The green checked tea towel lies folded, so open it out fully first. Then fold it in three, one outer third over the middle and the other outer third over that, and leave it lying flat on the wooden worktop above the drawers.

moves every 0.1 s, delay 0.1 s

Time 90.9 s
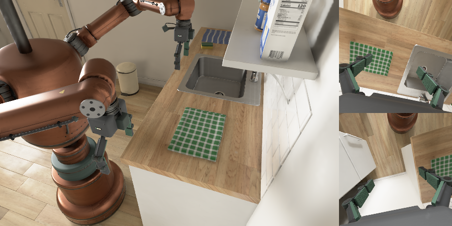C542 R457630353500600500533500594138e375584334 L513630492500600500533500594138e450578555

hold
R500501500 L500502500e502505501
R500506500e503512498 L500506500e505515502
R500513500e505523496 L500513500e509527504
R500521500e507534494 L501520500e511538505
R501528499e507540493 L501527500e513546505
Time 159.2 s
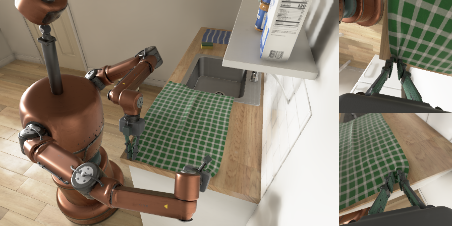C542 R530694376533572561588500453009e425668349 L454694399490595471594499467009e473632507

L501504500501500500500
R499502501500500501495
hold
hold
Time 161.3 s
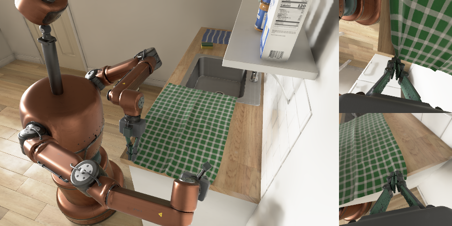C542 R528691366532573560588500453001e427664352 L455690394490595472594500467003e471631501

R488496458491497494500 L484498457494499498500e491496468
R484495445488497492500 L479497445493499497500e488497459
R483493440487496492500 L477495439492499496500e485497455
R483491441485497492500 L477491440491499496500e484497458
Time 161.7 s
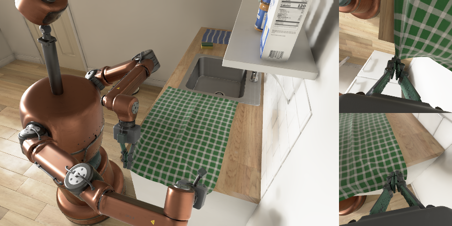C542 R524690352536577553589488456001e422662346 L449689379493594466595496468003e468630490

R486483454484497493500 L481483453492499497500e485494469
R491474471483499495500 L488475471493499498500e489492483
R499465497481501497500 L498467498496500499500e494486504
R506461521480502499500 L506462521499500499500e499484521
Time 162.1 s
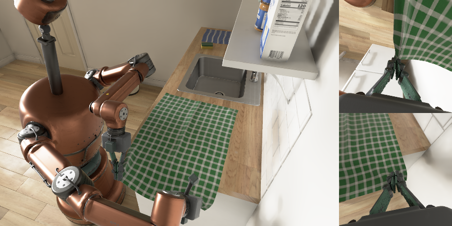C542 R521684340540583540589476461001e417656341 L444683368495591460595491469003e464628483

R511462541479503500500 L513464541502500500500e504485535
R515468553478504500500 L516469553504500500500e507488543
R517477560477505499500 L519477559504500501500e509492547
R519484563477505498500 L521485562505501501500e509495551
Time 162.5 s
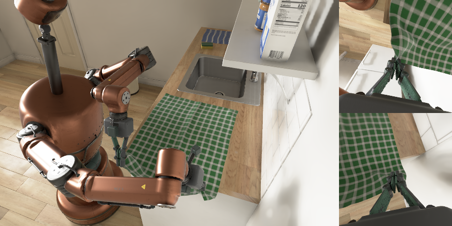C542 R525673354540590519588468464001e417645346 L449673381496592462595492469003e466624494

R519490566477505498500 L521491564505501501500e509499553
R519495567477505498500 L521496565505501501500e508501554
R519502567477505498500 L521502565505500501500e508506555
R519507566478505498500 L521508565e506507554
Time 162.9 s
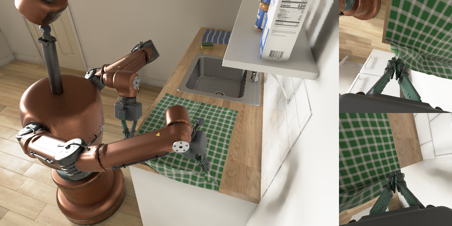C542 R531672373541591494586459468001e423637359 L456671400495594466595494468003e469624511

R519514565479504498500 L521514564504500501500e505512557
R519518564480504499500 L521518563504500501500e502512557
R519521563481504499500 L520521563e500514555
R519523563482504498500 L520523562503501501500e498516556
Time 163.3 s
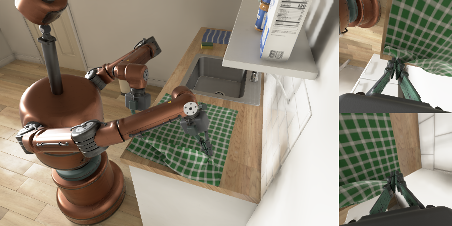C542 R538677393541587473584453474001e431636379 L463676419494595469595495468003e470627529

R518526563484503498500 L519526562503501502500e496518555
R518529560486502497500 L519529559503501503500e494519553
R515527552489502498500 L516527551
R512522541492501498500 L513523540502500502500
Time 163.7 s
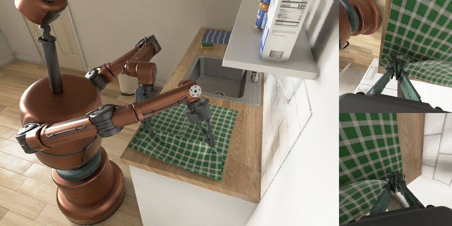C542 R544685411541581459583448479001e438641404 L469684438492595471594498467003e469633546

R507513526 L507515525
L504508513501500501500
L501503504
hold
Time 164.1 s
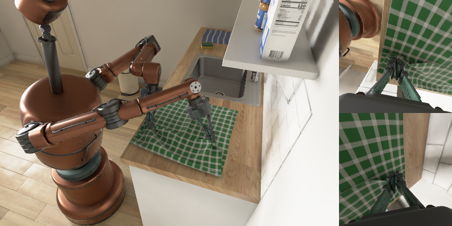C542 R546688418541579455582446481001e439646414 L471688444490595471594500467003e468636551

L500499500501500500500
hold
hold
L499500500
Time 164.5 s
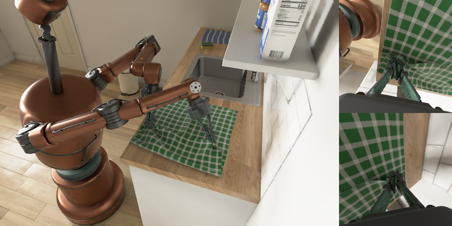C542 R546689418541579455582446481001e439646414 L472688444490596472594500467003e468635551

hold
R499498499 L499498499
R498489493503499499500 L497489494499500500500
R495477486506499499500 L495478486499500499500
R492463475510498498500 L491464477498500499500
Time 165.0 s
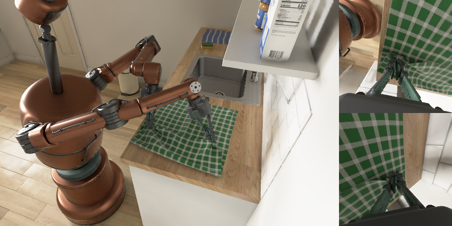C542 R546686416542580457582446481001e438644410 L471686443490595471594500467003e468635550

R489454466513497498500 L488455468497500498500
R486453457515496498500 L485454459496500498500e500477466
R484458450517496498500 L483459452496500499500e501478460
R481466444519495498500 L480467444495500499500e501479454
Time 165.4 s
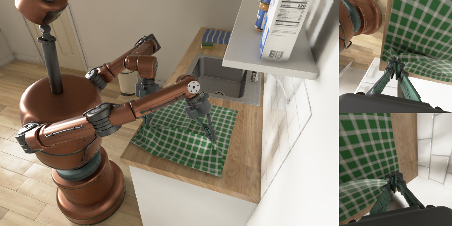C542 R542673405545584470581447476001e434634390 L467672432492595468594497467003e469629540

R480473439520495498500 L478474438495500499500
R479478436520495498500 L477479435494499499500
R479481435520495498500 L476482433494499499500
R479486435520495499500 L476486432493499499500e498490446
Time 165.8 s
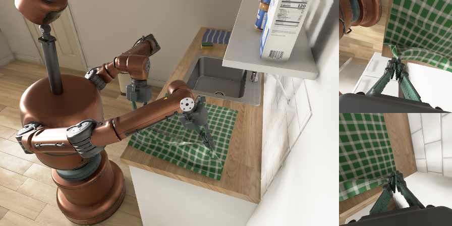C542 R536666387549587490581451469001e425633365 L460665413493593464594495468003e469624524

R478491435520494499500 L476492432493500499500e495490447
R479498435520494499500 L476499432493500499500
R479504435519495499500 L477505432493500499500
R480508435519495499500 L476508432493499499500
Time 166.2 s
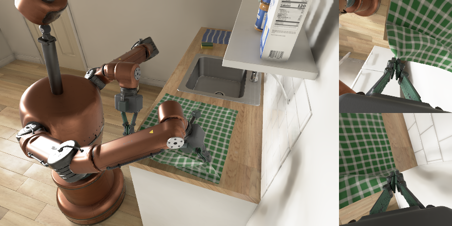C542 R529664367550586511583457465001e416640348 L453664392494591458594492468003e467622507

R480510437518495500500 L477510434493499499500e491501449
R483509445516496500500 L480509442494499499500
R486508456513497500500 L484508454495500499500
R491504473508498499500 L490505471
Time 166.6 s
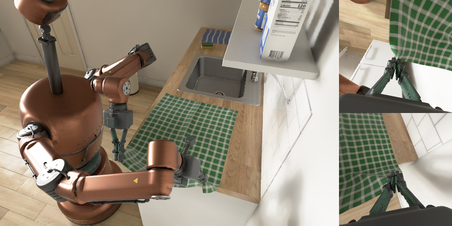C542 R523667349550582529584463461001e411647339 L446667373495588453595490469003e464622492

hold
L498500495
R499499499
hold
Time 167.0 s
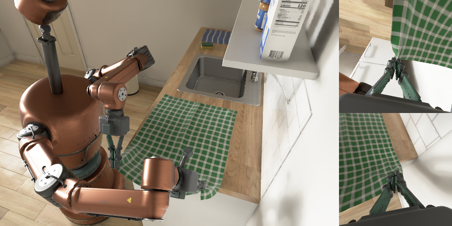C542 R522667346550580532585464461001e410649337 L444667370495587452595489469003e463623489

hold
R500500500
hold
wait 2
R503493509498501500500 L504494510499500501500
